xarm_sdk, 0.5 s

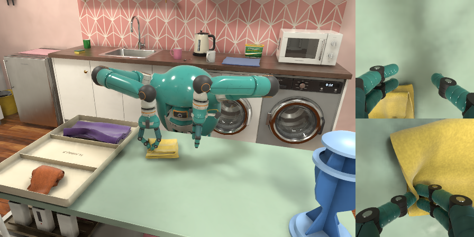R 528 -24 838, 4 3 -100, -24 97 2, 0, tips 0 -6 142, 12 7 145, -12 9 145. L 521 178 898, -1 -5 -100, 97 23 -3, 45, tips 0 32 145, 12 -31 147, -12 -31 147. Base. Camera 1433 367 1408, -88 -26 -41, -29 96 1
right.set_servo_cartesian([527.6, -24.1, 837.9, 178.7, 2.9, -166.2])
right.set_gripper_position(0)
right.move_thumb(0.0, -6.2, 142.4)
right.move_index(11.5, 7.2, 144.6)
right.move_middle(-11.5, 9.4, 145.3)
left.set_servo_cartesian([520.9, 177.6, 898.1, -178.5, 2.9, 103.6])
left.set_gripper_position(306)
left.move_thumb(0.0, 31.8, 145.5)
left.move_index(11.5, -30.7, 146.7)
left.move_middle(-11.5, -30.7, 146.8)
base.move(0.0, 0.0, 0.0)

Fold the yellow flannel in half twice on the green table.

right.set_servo_cartesian([532.6, -26.0, 835.1, 179.0, 13.7, -166.2])
right.move_thumb(0.0, 12.1, 131.7)
right.move_index(11.5, -6.8, 137.6)
right.move_middle(-11.5, -7.5, 137.0)
left.set_servo_cartesian([520.9, 177.8, 898.5, -178.6, 2.9, 103.7])
left.set_gripper_position(307)
left.move_thumb(0.0, 32.2, 145.3)
left.move_index(11.5, -30.9, 146.7)
left.move_middle(-11.5, -30.3, 146.8)
base.move(-0.1, -0.1, 0.0)
